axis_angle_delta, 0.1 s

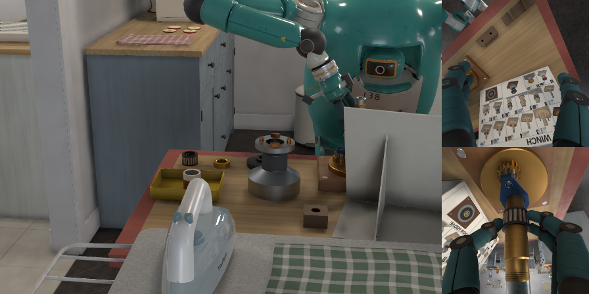R 406 -153 131, 19 48 -86, -93 36 0, 34, tips 0 -26 146, 12 24 146, -12 26 147. L 479 151 303, 0 0 -100, 75 67 0, 126, tips 0 75 145, 12 -74 147, -12 -74 147. Camera 1777 -532 610, -93 4 -35, 4 100 0

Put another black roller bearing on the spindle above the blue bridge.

right position: 0.0 0.1 -0.5; rotation: 0.96 0.11 0.25 0.1; gripper: 1.9; thumb: 0.0 1.4 -0.4; index: 0.0 -0.9 -0.2; middle: 0.0 -1.2 -0.3
left position: 0.0 0.0 0.0
